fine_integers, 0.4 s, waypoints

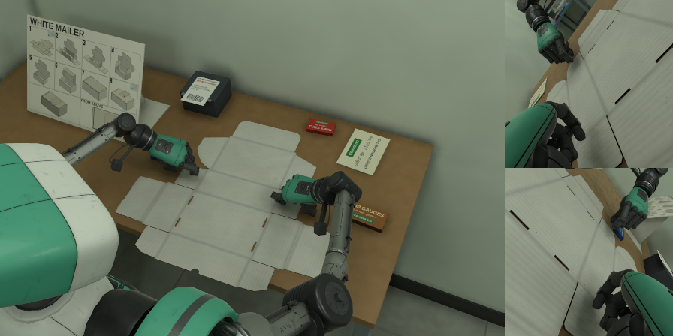R 586 -124 7, 22 14 -96, -6 99 13, 27, tips 16 17 106, 16 76 108, 6 43 74, -10 40 66, -21 39 60. L 569 197 15, 25 -13 -96, -7 99 -15, 28, tips 16 -17 107, 16 -76 108, 6 -43 74, -10 -40 66, -22 -39 60. Base. Camera -136 -429 1094, 56 33 -76, 44 -90 -6
58617,-12388,732,-649,29046,2058,2750,1629,1732,10642,1610,7619,10766,601,4344,7395,-968,4042,6631,-2139,3934,5955,56944,19718,1484,-1235,28819,-2059,2771,1578,-1719,10681,1625,-7634,10770,608,-4346,7435,-989,-4033,6590,-2157,-3927,5972,0,0,0

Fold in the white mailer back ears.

58599,-11614,-526,-641,29030,2035,2762,1611,1708,10699,1601,7632,10769,601,4346,7364,-969,4043,6637,-2107,3874,5894,56935,18954,-388,-1231,28809,-2048,2762,1585,-1699,10680,1610,-7603,10715,609,-4369,7369,-990,-4032,6595,-2138,-3929,5983,3,-9,2
